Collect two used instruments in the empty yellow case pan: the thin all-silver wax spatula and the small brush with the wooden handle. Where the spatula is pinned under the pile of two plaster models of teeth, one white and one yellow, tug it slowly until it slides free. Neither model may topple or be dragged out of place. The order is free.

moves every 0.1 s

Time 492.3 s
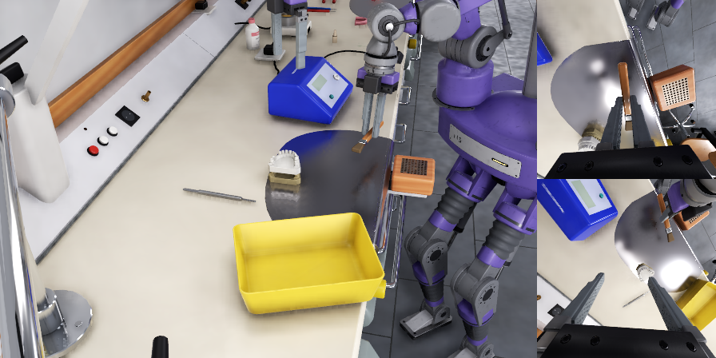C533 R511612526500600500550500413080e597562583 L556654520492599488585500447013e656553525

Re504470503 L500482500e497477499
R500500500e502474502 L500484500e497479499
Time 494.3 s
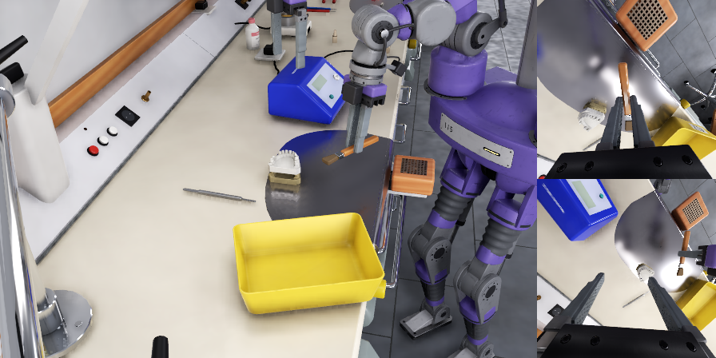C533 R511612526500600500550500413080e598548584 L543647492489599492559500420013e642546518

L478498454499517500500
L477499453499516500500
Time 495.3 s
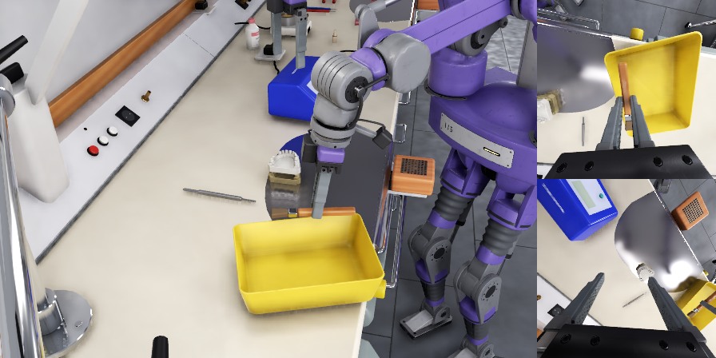C533 R511612526500600500550500413080e598548584 L520646439486599500499500400013e616570493

L485511468499511500500
L490520481500508500500
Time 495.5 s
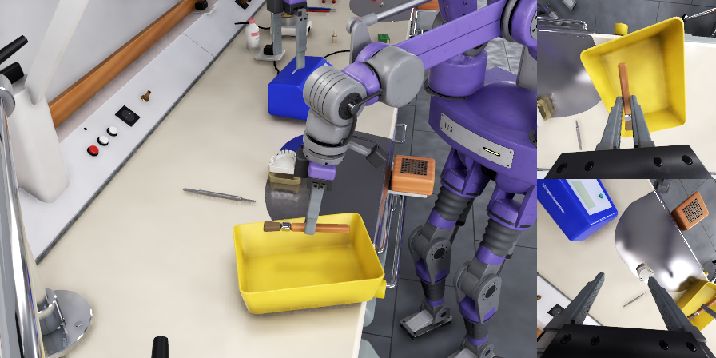C533 R511612526500600500550500413080e598548584 L516648432487599501490500400013e612578488

L495527491500504501500
L497529498
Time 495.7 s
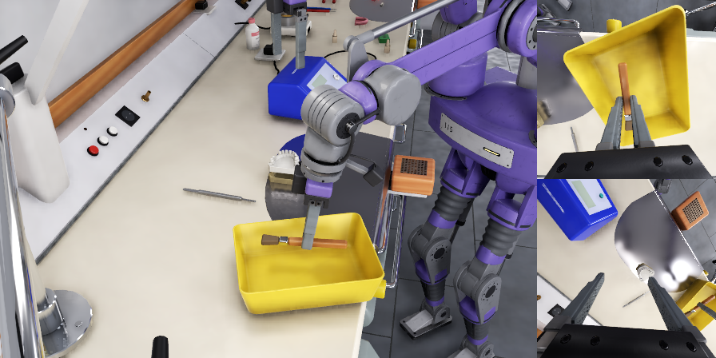C533 R511612526500600500550500413080e598548584 L515656429486599502487500401013e610582486

L498528501
L499524501
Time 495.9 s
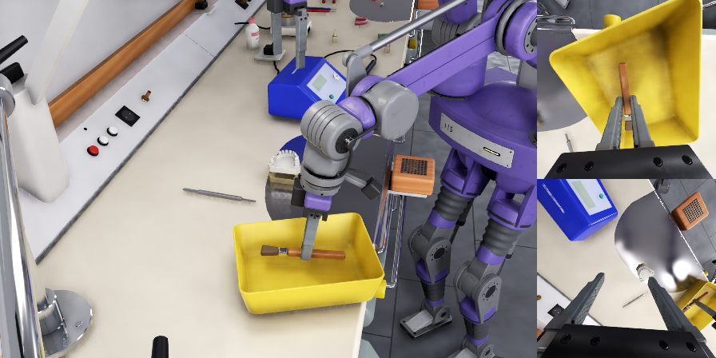C533 R511612526500600500550500413080e598548584 L515662429486599502487500401013e609583485

L500519500
L500512501
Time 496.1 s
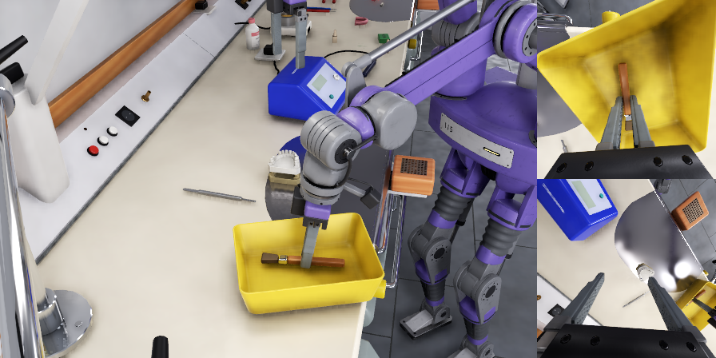C533 R511612526500600500550500413080e598548584 L515665429486599502487500401013e609584485

L501506501
hold
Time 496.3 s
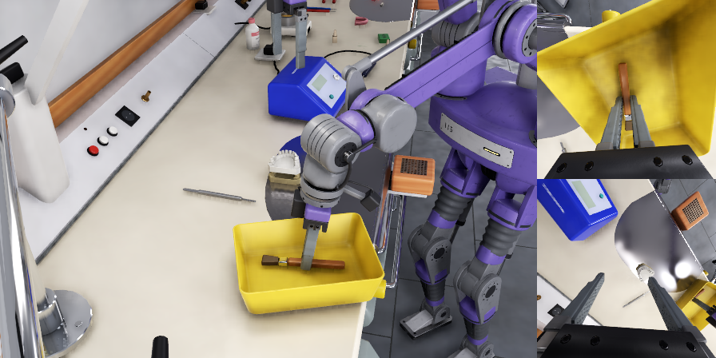C533 R511612526500600500550500413080e598548584 L515667430486599502487500401013e609584485

L500500500
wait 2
L500500500500500500515
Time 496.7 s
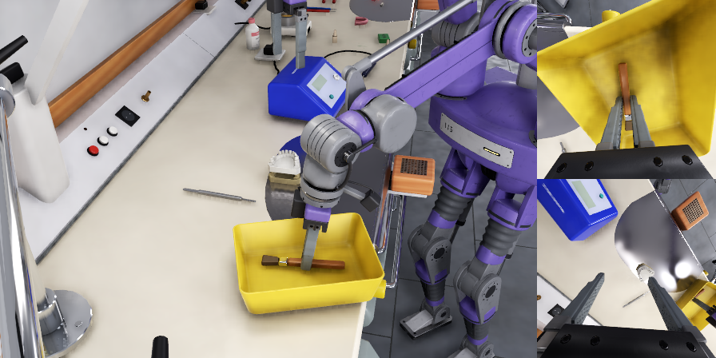C533 R511612526500600500550500413080e598548584 L515667430486599502487500401013e609584485

L500500500500500500514
hold
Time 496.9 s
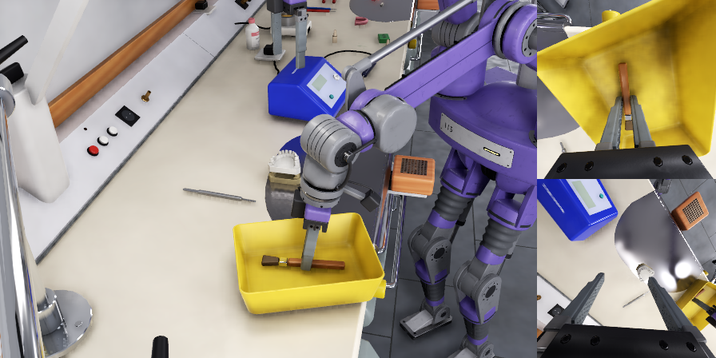C533 R511612526500600500550500413080e598548584 L515667430486599502487500401014e609584485

hold
hold
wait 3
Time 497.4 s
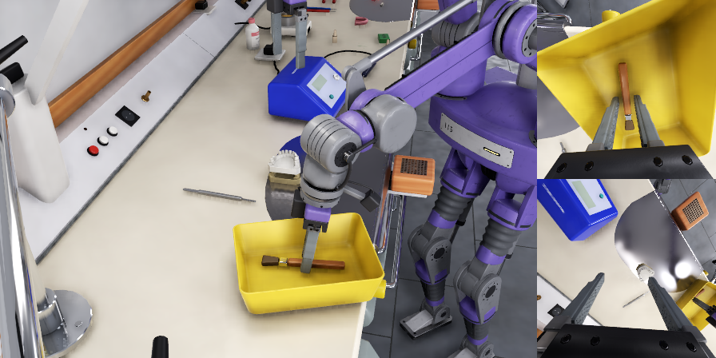C533 R511612526500600500550500413080e598548584 L515667430486599502487500401027e609584485

L500493500
L500485500
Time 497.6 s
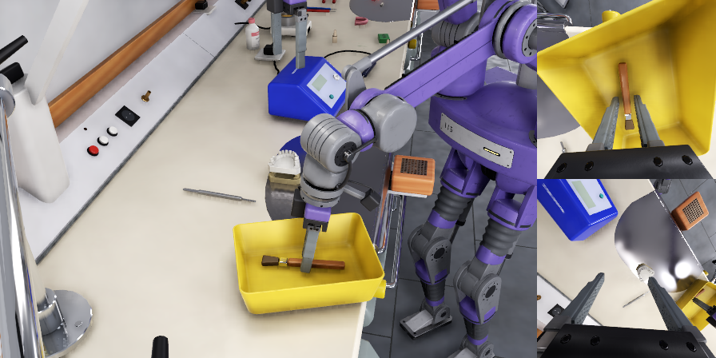C533 R511612526500600500550500413080e598548584 L515666430486599502487500401027e609584485

L500475500
L499467501500501500504
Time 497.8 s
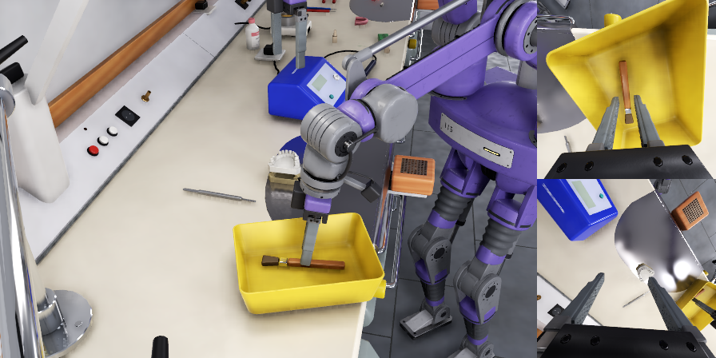C533 R511612526500600500550500413080e598548584 L515661430486599502487500401027e609583486

L496464506
L492467513500501502503
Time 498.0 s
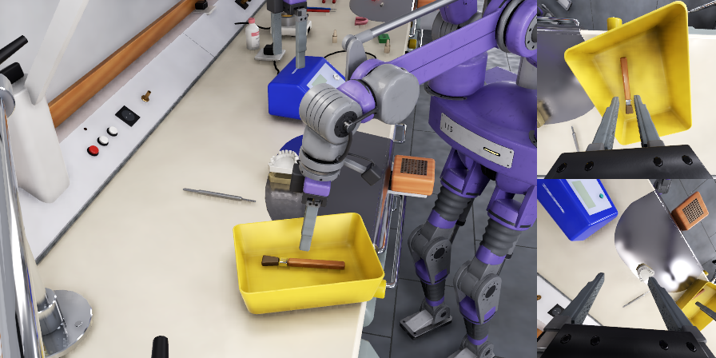C533 R511612526500600500550500413080e598548584 L515654430486599502486500401027e610582486

L485477523500502504500
L479487532501502505500
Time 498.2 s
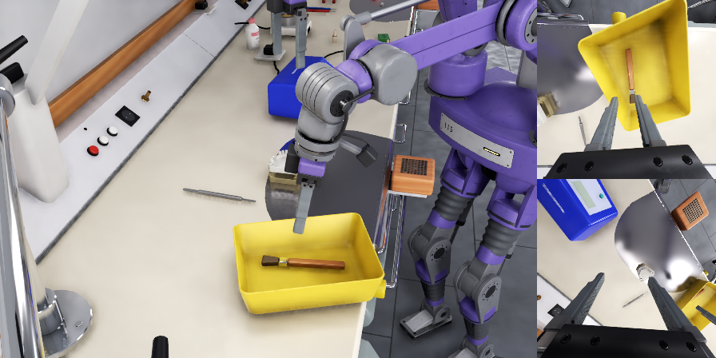C533 R511612526500600500550500413080e598548584 L511647435483599502485500401030e610579489

L474495538501503505500
L471499540501503506504
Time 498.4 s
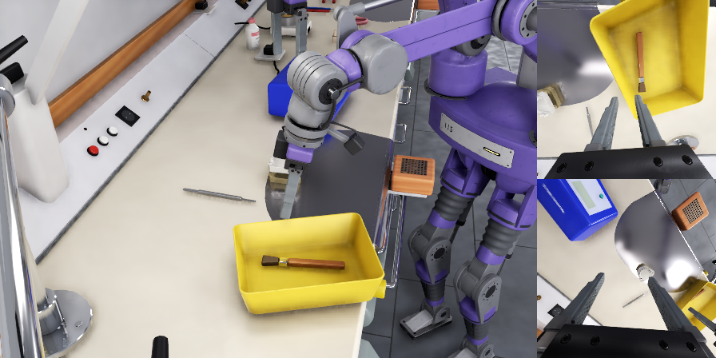C533 R511612526500600500550500413080e598548584 L505646443480598503483500402030e609578492

L468501542502503507500
L467501543502503506505
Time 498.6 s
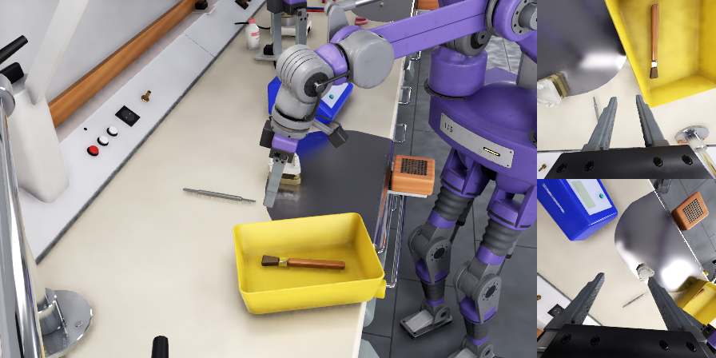C533 R511612526500600500550500413080e598548584 L498646453475597505480500402034e607578495

L467500542502503506500
L467499541502503507500
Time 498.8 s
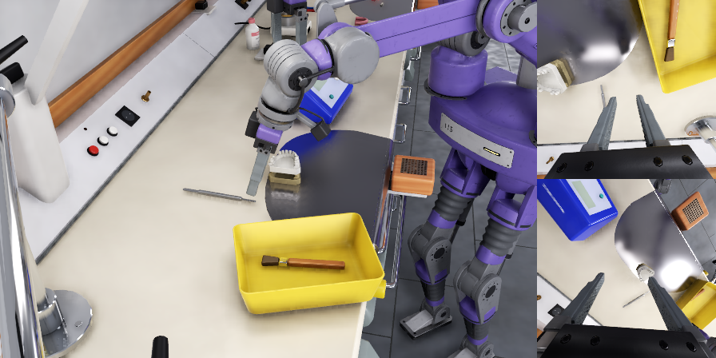C533 R511612526500600500550500413080e598548584 L492646460472596506479500402036e605580498

L468499542501504507500
L469500543501504506500
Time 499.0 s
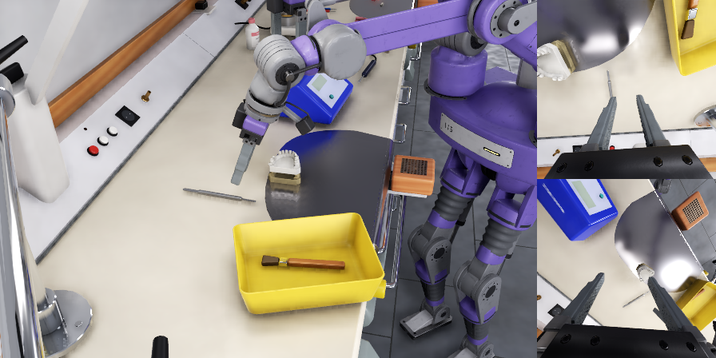C533 R511612526500600500550500413080e598548584 L485646469467594508476500403036e602581501

L473507538502503505500
L477515530502502505500
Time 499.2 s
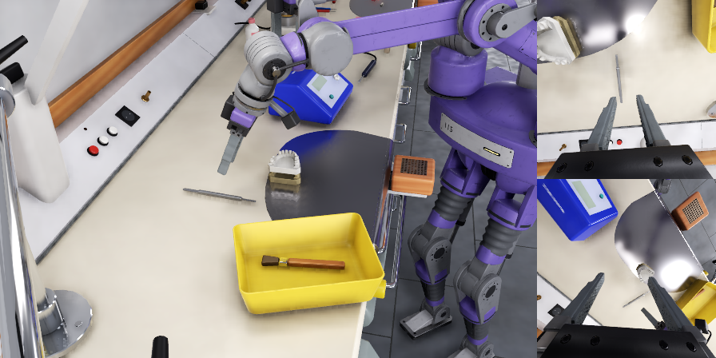C533 R511612526500600500550500413080e598548584 L478646478464593510473500404036e600584504

L484523519501501504500
L492527510501501502500
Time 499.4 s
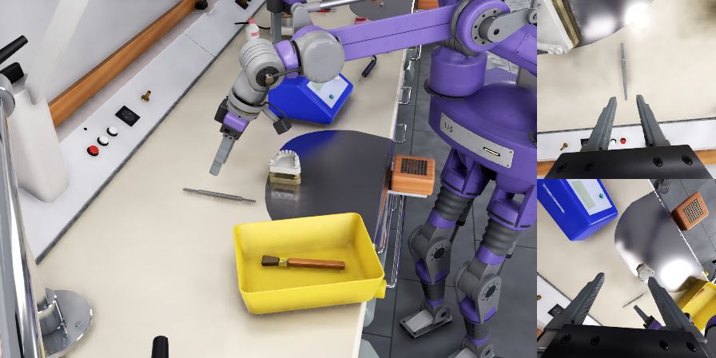C533 R511612526500600500550500413080e598548584 L473652484460591511472500404036e598587505

L497524504
L500517501
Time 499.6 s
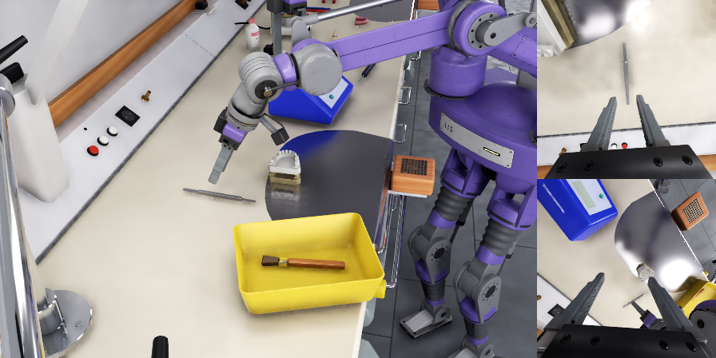C533 R511612526500600500550500413080e598548584 L472657485460591512472500404036e597588505

L500508500
L500502499
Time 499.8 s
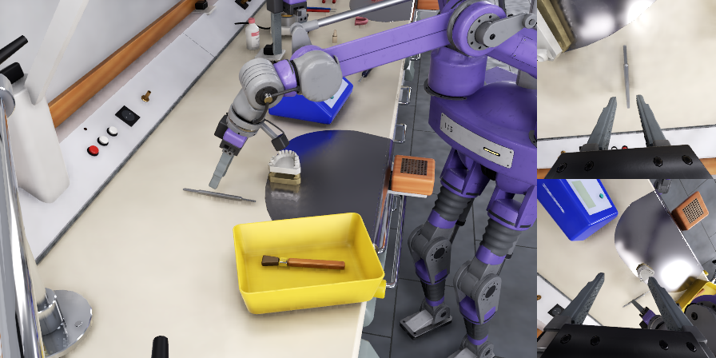C533 R511612526500600500550500413080e598548584 L472659485459591512472500404036e597589505

hold
hold
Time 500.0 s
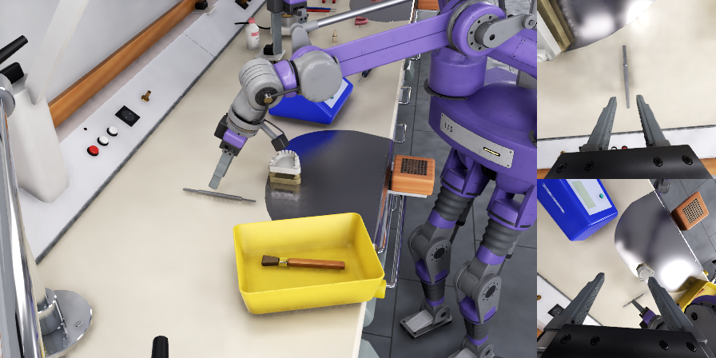C533 R511612526500600500550500413080e598548584 L472659485460591512472500404036e597589505

L499505500500501500497
L499511500500502500492
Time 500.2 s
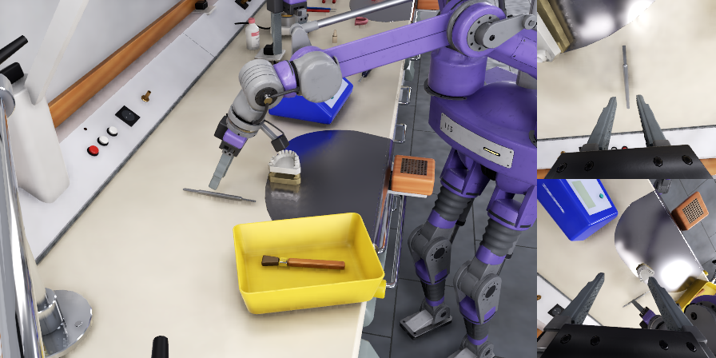C533 R511612526500600500550500413080e598548584 L472660485460591512471500404036e597589505

L498516499500503500500
L498517499500503500494
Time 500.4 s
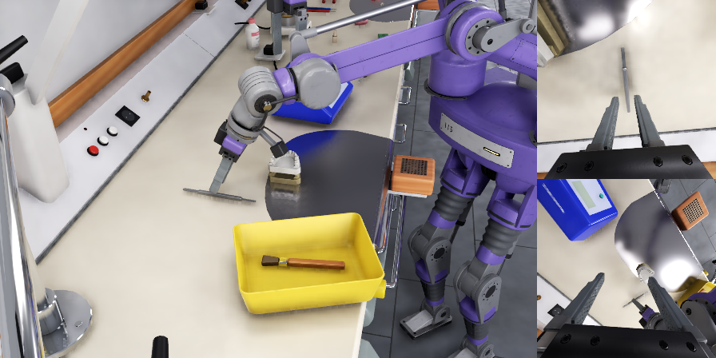C533 R511612526500600500550500413080e598548584 L472663485460591513470500405028e596591505

L499513499
L500508500
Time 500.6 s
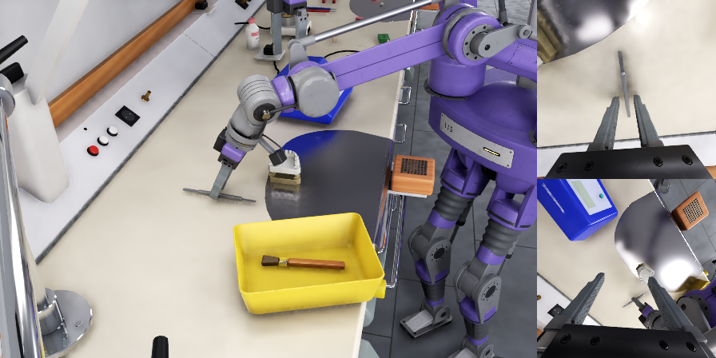C533 R511612526500600500550500413080e598548584 L471666485460591514468500405026e595593504

L500504501
hold
